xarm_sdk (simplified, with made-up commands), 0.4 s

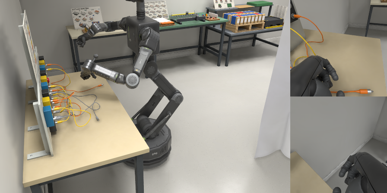R 438 -328 235, 51 24 -83, 42 -91 0, 12, tips 17 28 106, 17 66 108, 7 44 74, -10 40 66, -21 39 60. L 416 50 110, -45 -32 -83, -58 81 0, 12, tips 17 -28 107, 17 -66 108, 6 -44 74, -10 -40 66, -21 -39 60. Base. Camera 675 1785 880, -32 -82 -48, -93 37 -2
right.set_servo_cartesian([438.0, -328.3, 235.2, -179.8, -34.3, 24.9])
right.set_gripper_position(107)
right.move_thumb(17.0, 27.9, 106.1)
right.move_index(17.5, 66.2, 107.6)
right.move_middle(6.6, 43.8, 73.8)
right.move_ring(-9.7, 40.5, 66.2)
right.move_little(-21.5, 39.4, 59.5)
left.set_servo_cartesian([416.4, 50.3, 110.5, 180.0, -33.5, -144.2])
left.set_gripper_position(107)
left.move_thumb(17.1, -27.8, 106.6)
left.move_index(17.3, -66.3, 107.7)
left.move_middle(6.5, -43.5, 74.3)
left.move_ring(-9.9, -40.3, 65.7)
left.move_little(-21.1, -38.9, 59.8)
base.move(0.0, 0.0, 0.0)

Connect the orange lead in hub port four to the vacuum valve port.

right.set_servo_cartesian([438.2, -328.8, 234.9, -179.8, -34.3, 24.9])
right.set_gripper_position(109)
right.move_thumb(17.1, 27.8, 106.2)
right.move_index(17.5, 66.1, 107.6)
right.move_middle(6.6, 43.9, 73.4)
right.move_ring(-9.8, 40.6, 65.4)
right.move_little(-21.3, 39.1, 59.2)
left.set_servo_cartesian([381.7, 5.6, 44.9, 179.9, -33.5, -162.5])
left.set_gripper_position(112)
left.move_thumb(17.1, -27.1, 106.4)
left.move_index(17.1, -66.2, 107.6)
left.move_middle(5.7, -43.6, 73.8)
left.move_ring(-10.0, -40.1, 65.2)
left.move_little(-21.6, -38.7, 59.7)
base.move(0.0, -0.2, 0.0)
